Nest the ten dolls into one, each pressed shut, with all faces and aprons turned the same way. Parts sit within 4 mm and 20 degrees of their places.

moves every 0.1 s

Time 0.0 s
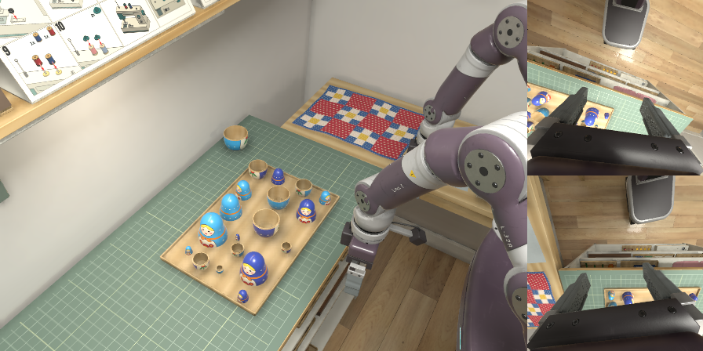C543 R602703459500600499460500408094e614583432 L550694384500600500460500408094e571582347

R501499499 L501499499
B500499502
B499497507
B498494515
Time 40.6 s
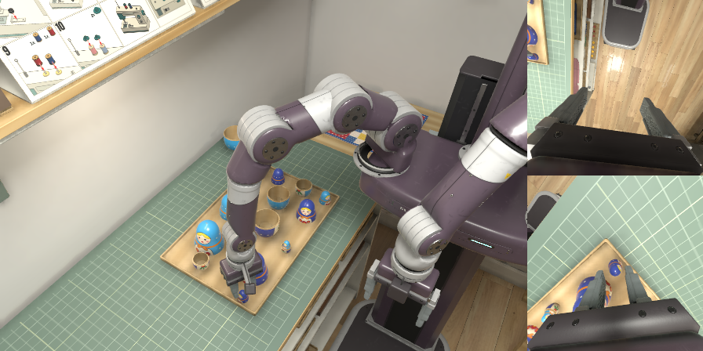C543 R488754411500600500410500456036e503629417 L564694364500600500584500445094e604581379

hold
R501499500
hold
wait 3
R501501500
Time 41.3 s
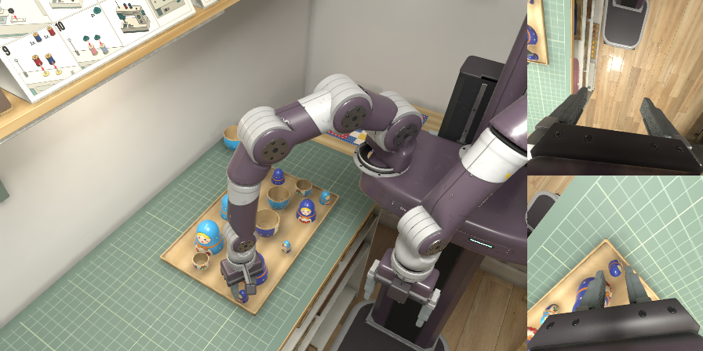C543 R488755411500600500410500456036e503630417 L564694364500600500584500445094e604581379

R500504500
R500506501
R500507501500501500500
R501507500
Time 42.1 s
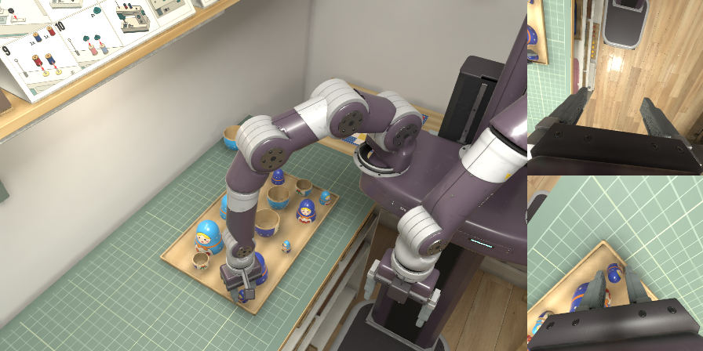C543 R487760411500600500410500456036e502635417 L564694364500600500584500445094e604581379

hold
hold
R501499500500500500493
hold
R501499500500500500493
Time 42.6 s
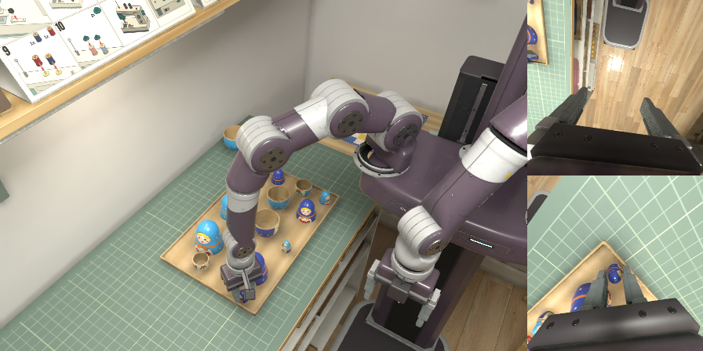C543 R488760411500600500410500456029e502635417 L564694364500600500584500445094e604581379

hold
R501499501500500500493
hold
R501499500500500501493
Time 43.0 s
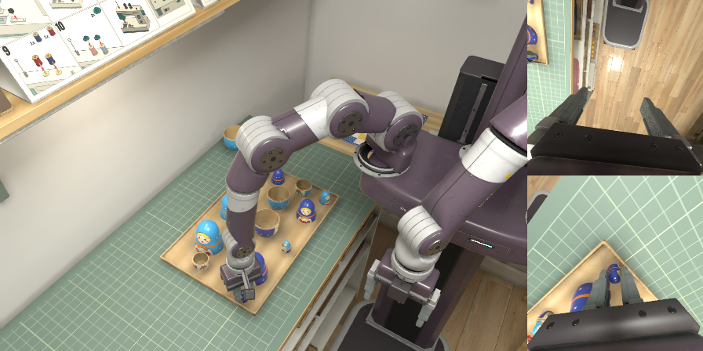C543 R488760411501600500410500456022e502635417 L564694364500600500584500445094e604581379

hold
R501499500500500500500
hold
hold
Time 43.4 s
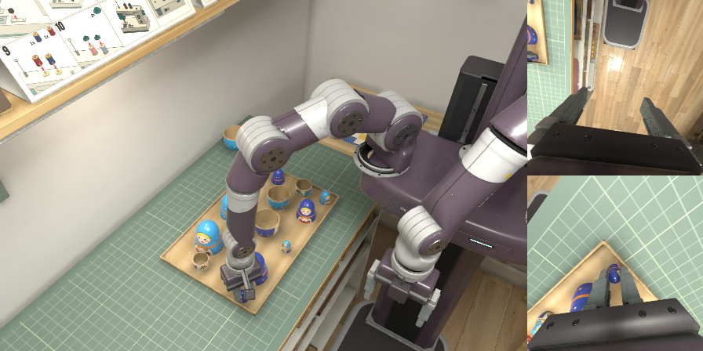C543 R488760411500600500410500456022e502635417 L564694364500600500584500445094e604581379

R501493501
R501485501
R501474501
R503464503
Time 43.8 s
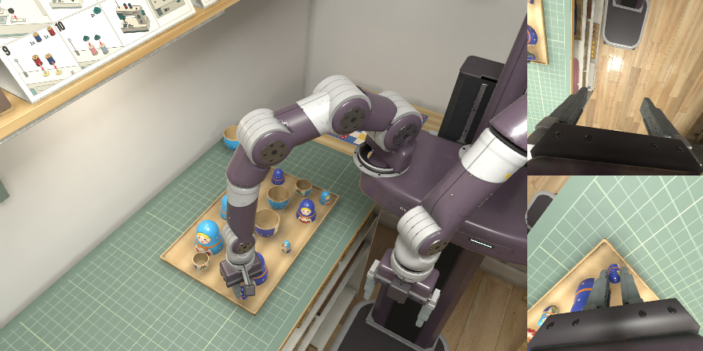C543 R487754411500600500410500456022e503629418 L564694364500600500584500445094e604581379

R507460508
R513461514
R520469522
R525478530
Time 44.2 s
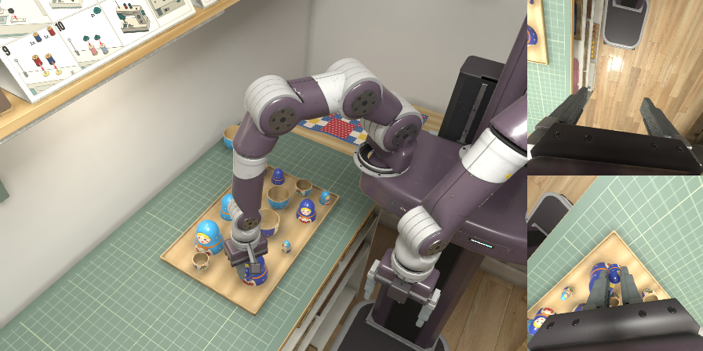C543 R491740415499600499410499456022e506614422 L564694364500600500584500445094e604581379

R528487535
R530493536e497490523
R530496536 Le499500500
R529498535e496498527
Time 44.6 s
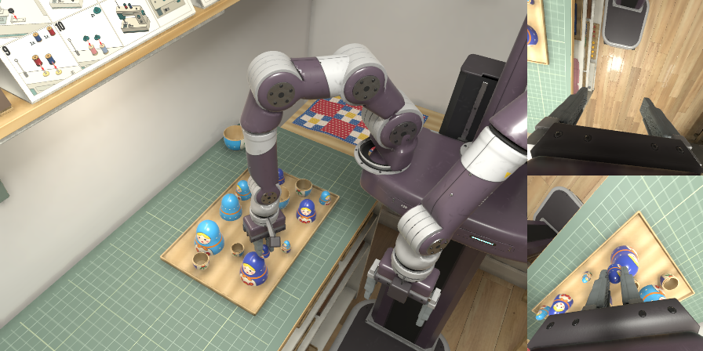C543 R502735429500600499410500456022e507609432 L564694364500600500584500445094e604580378

R531503536 Le503504501
R529505535
R527514533e493518533
R522519528
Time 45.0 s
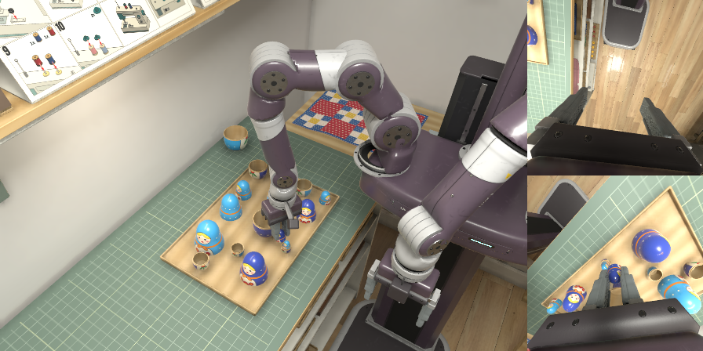C543 R513737444500600499410499456022e505612446 L565694364500600500584500445094e604581379

R515527519
R508529509
R505525503
R504520500
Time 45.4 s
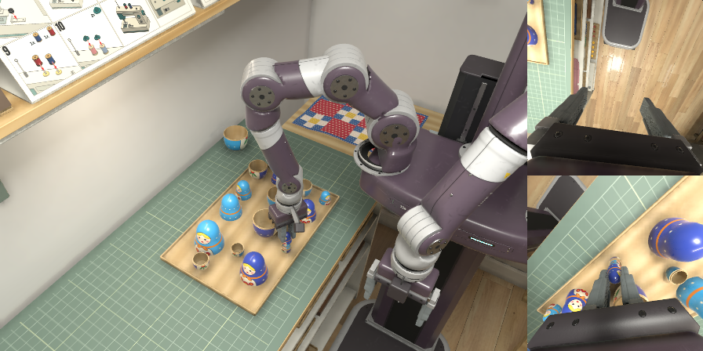C543 R518750450501600500410500456022e502625452 L564694365500600500584500445094e604581378

R502513500
R501507500
R500503500
hold
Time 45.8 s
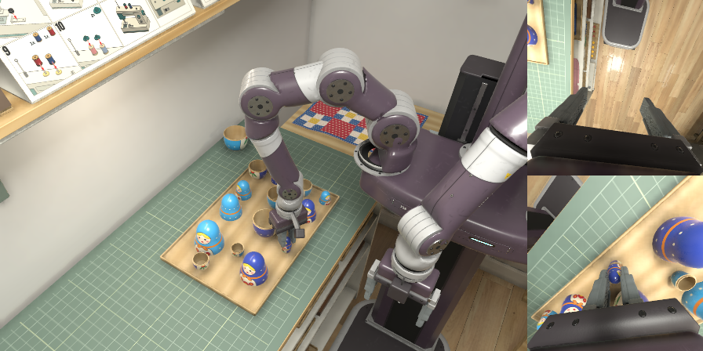C543 R518754450500600500410500456022e501630451 L564694364500600500584500445094e604581378

hold
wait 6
R501499499
R501500499
R501501500
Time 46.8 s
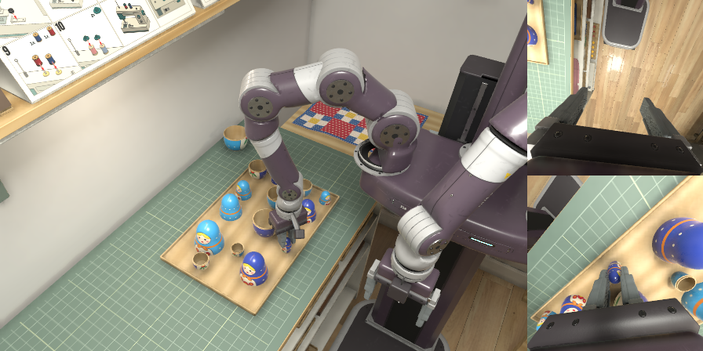C543 R518754450500600500410500456022e501630451 L564694364500600500584500445094e604581378

R501501500
R501501500
R501501500
R501501500
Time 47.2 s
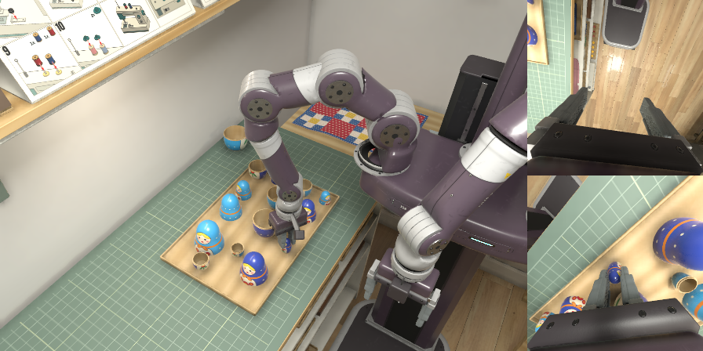C543 R518755450500600500410500456022e501631451 L564694364500600500584500445094e604581378

R501502500
hold
hold
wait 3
R501500501
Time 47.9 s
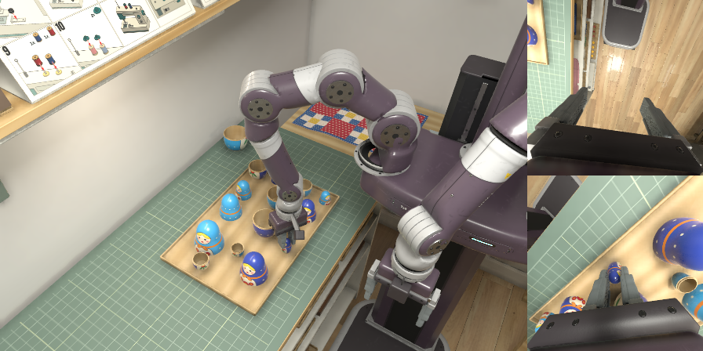C543 R518755450500600500410500456022e501631451 L565694364500600500584500445094e604581378

R501497501
R501494501
R501491501
R501491500
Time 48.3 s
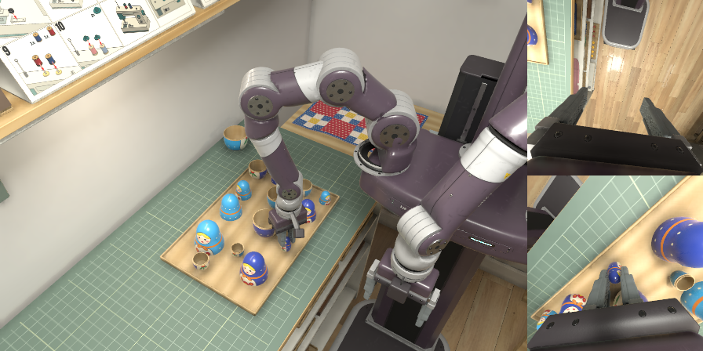C543 R518753450500600500410500456022e501629451 L564694364500600500584500445094e604581378

R501493500
hold
hold
hold
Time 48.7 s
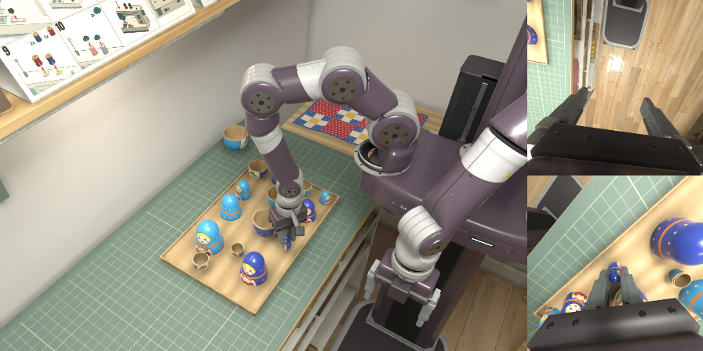C543 R518752450500600500410500456022e501627451 L564694364500600500584500445094e604581378

R501493500 Le504504502
R500486500
R492479499500497500500
R481475498500495500500
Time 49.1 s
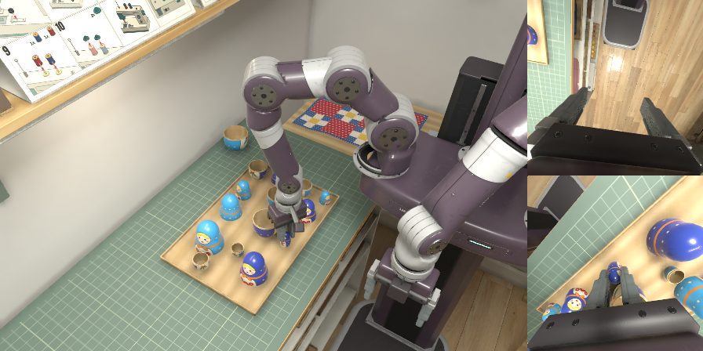C543 R516747450500600500411500455022e503621451 L564694364500600500584500445094e605582379

R470481498500494500500
R461489498500493500500
R457495498500492500500
R457497498500493500500
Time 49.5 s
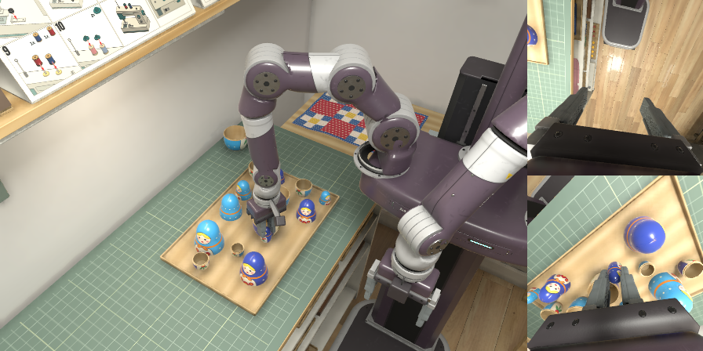C543 R501741449500600500416500446022e503614449 L564694364500600500584500445094e605582379

R459498498499493500500
R461499497500493501500
R470504497500494501500
R481509498
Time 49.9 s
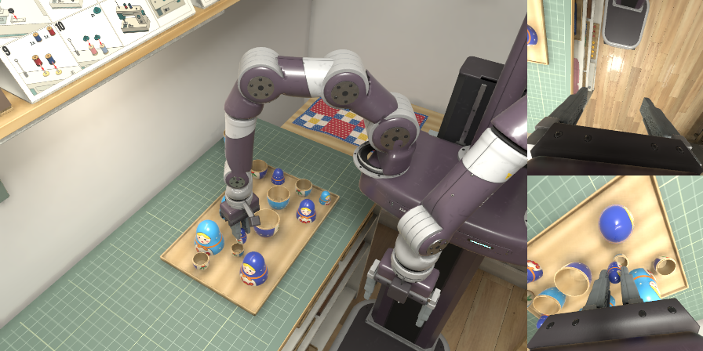C543 R485742448501600500421500438022e500617448 L564694364500600500584500445094e605582379

R492511499500498501500
R498509500
hold
R502501500
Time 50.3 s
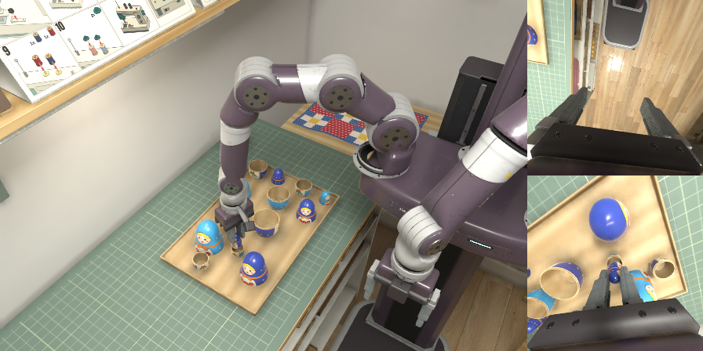C543 R482746447500600500423500437022e499621447 L564694364500600500584500445094e605582379

hold
hold
hold
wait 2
R502502500
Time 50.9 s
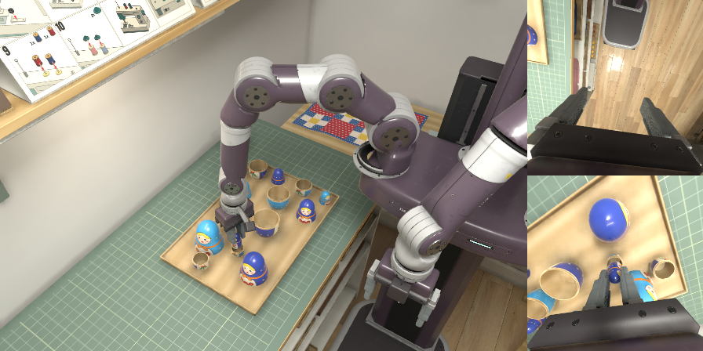C543 R482746447500600500423500437022e499621447 L564694364500600500584500445094e605582379

R503505500
R502507500
R502508500
R502509500
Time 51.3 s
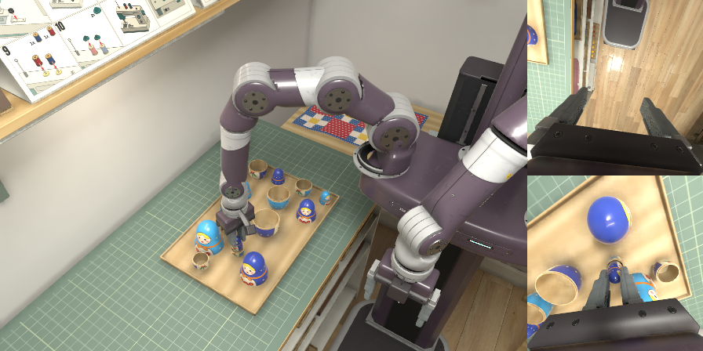C543 R483749447500600500423500437022e498624447 L564694364500600500584500445094e605582379

R502509500
R502508500
R501507500
R501505500
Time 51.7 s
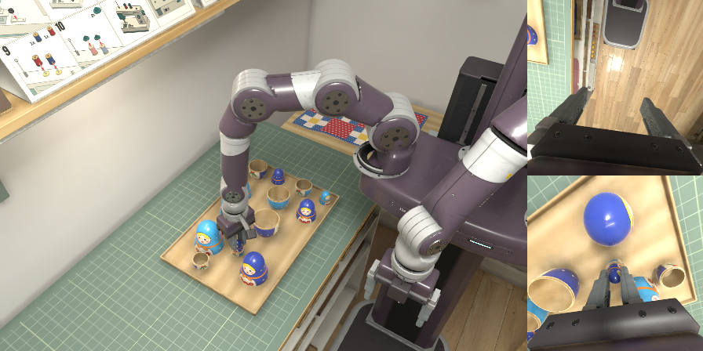C543 R483754447500600500423500437022e497628447 L564694364500600500584500445094e605582379

R501503500
hold
hold
hold
R501500501500500500515
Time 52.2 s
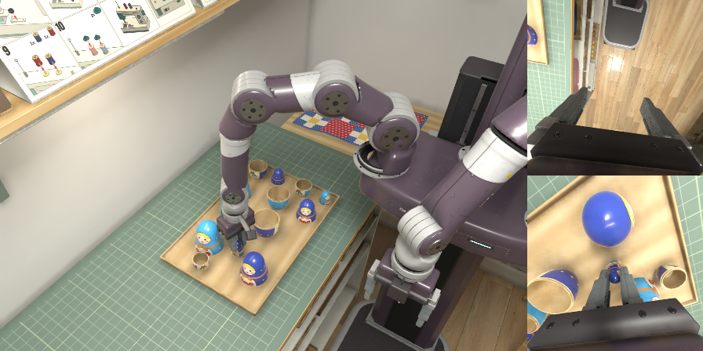C543 R483754447500600500423500437022e497629447 L564694364500600500584500445094e605582379

R501500501500500500513
hold
hold
hold
hold
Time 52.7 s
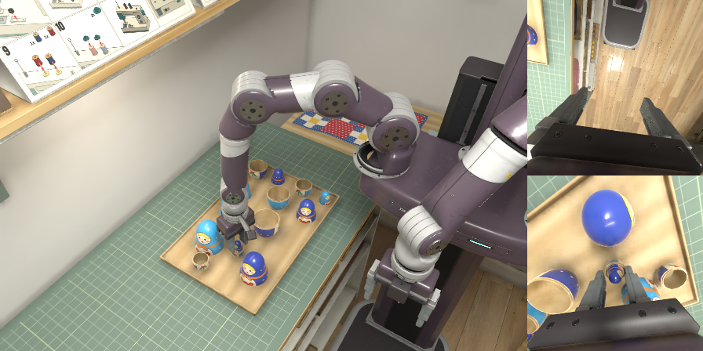C543 R483754447500600500423500437035e497629447 L564694364500600500584500445094e605582379

R502492500
R503485501500501500507
R507477505500503500500
R513474510500506500500
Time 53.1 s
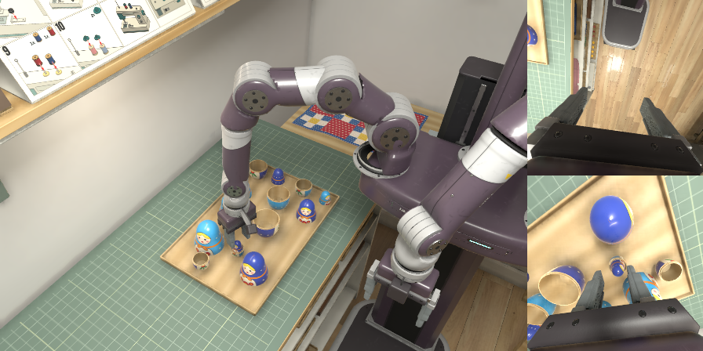C543 R484748449500600500421500439042e498623448 L564694364500600500584500445094e605582379

R523479516500510500500
R531487522500512500500
R535494525500512500500
R535497525500512499500
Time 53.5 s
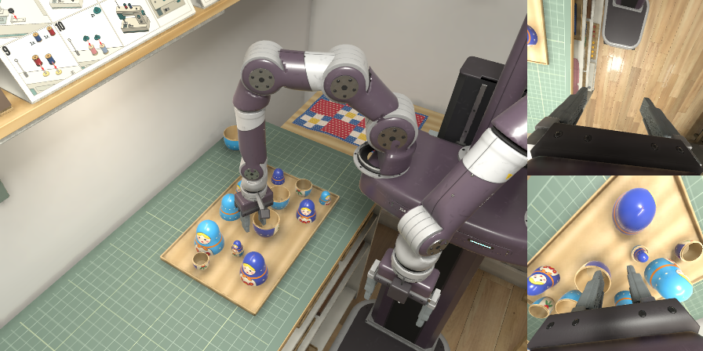C543 R497743458500600500412499453042e502616456 L564694364500600500584500445094e605582379

R535498525500511499500
R536497526500510500500
R536498527500510500500
R537498528501510499500
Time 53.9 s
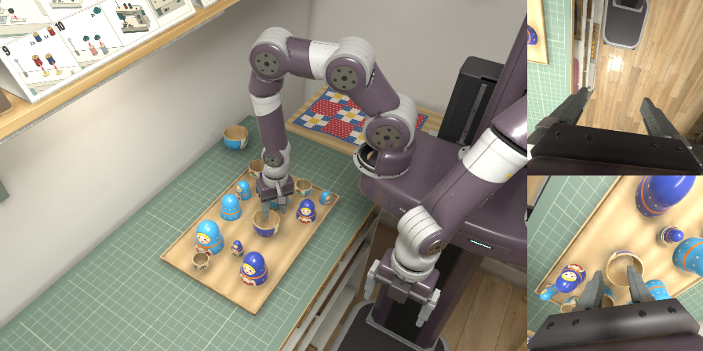C543 R511742469500600499406499467042e507615469 L564694364500600500584500445094e605582379

R537498528501510499500
R537498528501510500500
R537499527501510500500
R536499526501510499500
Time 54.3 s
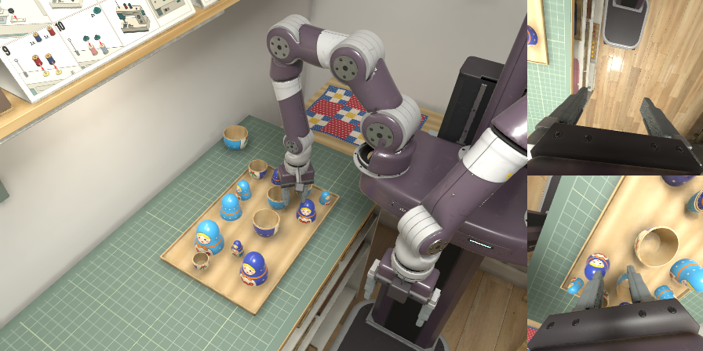C543 R526742480499600499402499481042e517616485 L565694365500600500584500445094e605582379

R536500525501510499500
R536502525501510499500
R537503526501510499500
R536504526500510500500
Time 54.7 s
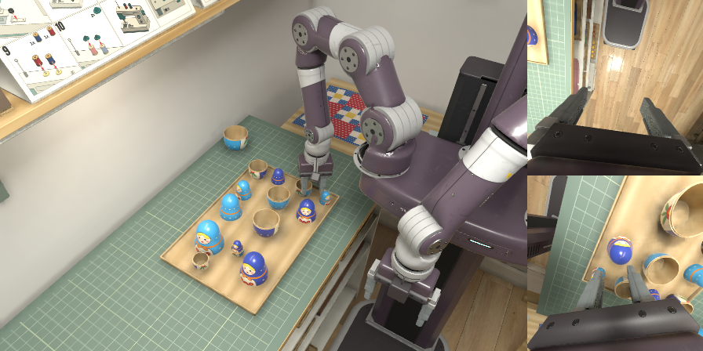C543 R541743491500600499400500495042e532617500 L565694365500600500584500445094e605582379

R535507525500510500500
R532510522501510499500
R522516515501507499500
R511520507
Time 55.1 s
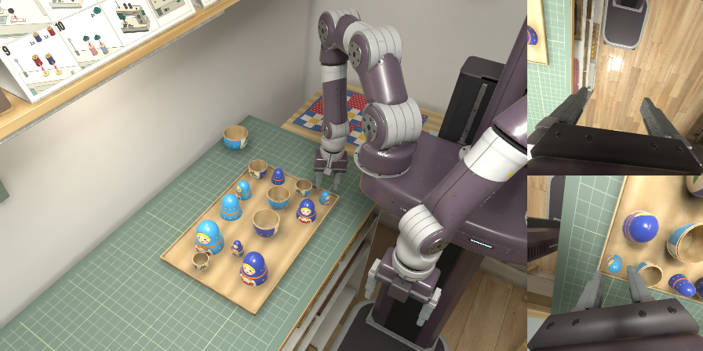C543 R552748499499600499400499507042e548621510 L565694365500600500584500445094e605582379

R503518502
R501511501
R501505500
R501501499
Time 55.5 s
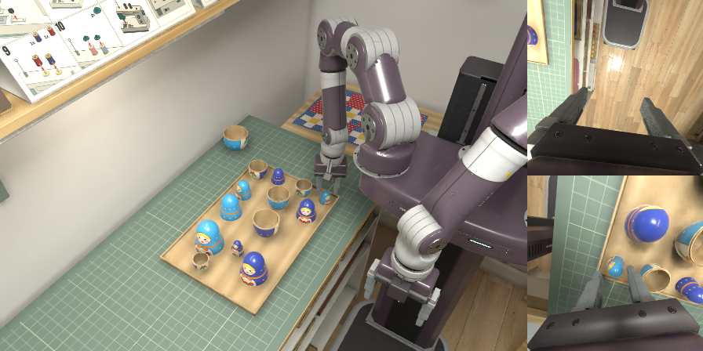C543 R552753500500600499400500507042e548627512 L564694365500600500584500445094e605582379

hold
hold
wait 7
R500500498
hold
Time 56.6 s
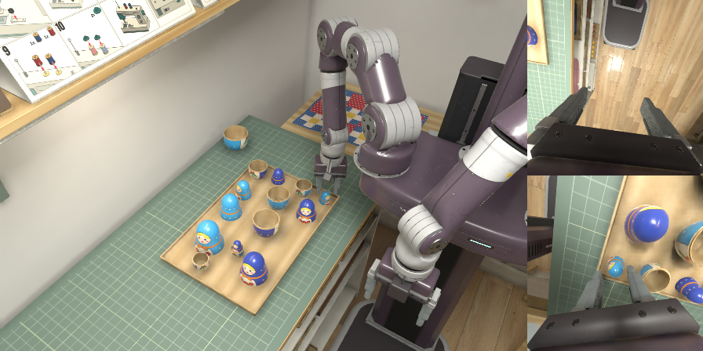C543 R552753499500600500400500507042e548627512 L565694365500600500584500445094e605582379

R501499499
hold
R501501500
R501504499
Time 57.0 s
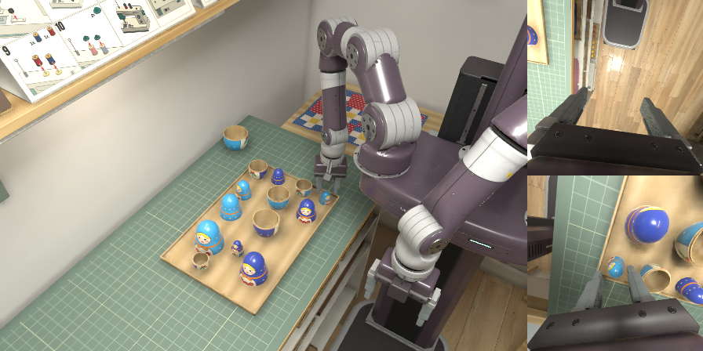C543 R552753499500600500400500507042e548628512 L565694365500600500584500445094e605582379

R500506499
R500507499
R500508498
R501508499
